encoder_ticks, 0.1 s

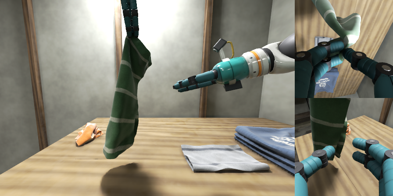R joints 98 83 -98 119 40 7 145, 505 -104 1112, 50 82 -29, 85 -52 0, 26, tips 0 -22 146, 12 21 147, -12 21 147. L joints 121 38 -64 60 -83 102 59, 545 48 1287, 30 -10 -95, 95 15 28, 0, tips 0 7 143, 12 -8 145, -12 -8 145. Torso joints 486. Base. Head 0 6. Camera 200 0 1106, 99 0 -10, 0 -100 0
3160,2991,933,3397,2499,2124,3702,26,0,-22,146,12,21,147,-12,21,147,3424,2484,1323,2731,1098,3211,2725,0,0,7,143,12,-8,145,-12,-8,145,486,0,0,2048,2047,2115

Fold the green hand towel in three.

3123,2993,980,3410,2512,2108,3686,26,0,-23,146,12,21,146,-12,21,147,3420,2486,1322,2736,1099,3205,2787,0,0,-4,138,12,1,141,-12,2,141,486,0,0,2048,2047,2117
